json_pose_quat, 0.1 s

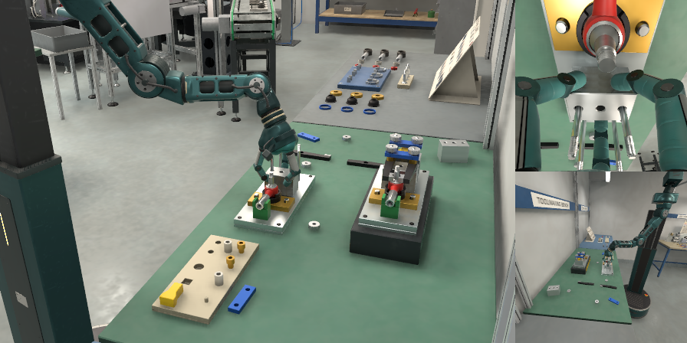R 346 -425 70, 11 6 -99, 20 98 8, 51, tips 0 -28 150, 19 11 149, -45 26 153. Base. Camera -712 -1156 699, 72 54 -43, 60 -80 -2
{"arm": {"position": [0.346, -0.425, 0.070], "rotation": [0.052, 0.103, 0.993, 0.036], "gripper": 0.051, "thumb": [0.000, -0.028, 0.150], "index": [0.019, 0.011, 0.149], "middle": [-0.045, 0.026, 0.153]}, "base": [0.000, 0.000, 0.000]}

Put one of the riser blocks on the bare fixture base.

{"arm": {"position": [0.343, -0.425, 0.069], "rotation": [0.051, 0.104, 0.993, 0.037], "gripper": 0.098, "thumb": [0.000, -0.058, 0.153], "index": [0.051, 0.030, 0.152], "middle": [-0.049, 0.028, 0.152]}}
